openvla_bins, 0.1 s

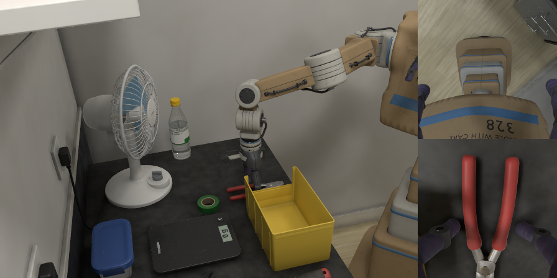R 129 147 1302, 8 85 51, -20 -49 85, 63, tips 0 -39 146, 0 40 146. L 544 -135 1010, 8 86 51, -84 -22 50, 126, tips 0 75 146, 0 -74 147. Camera 1565, -8 -86 -51

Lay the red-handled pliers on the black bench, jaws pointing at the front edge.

128 127 128 128 128 128 111 128 131 128 128 123 128 128 128 128 128 128 128 255 128 128 128 128 128 128
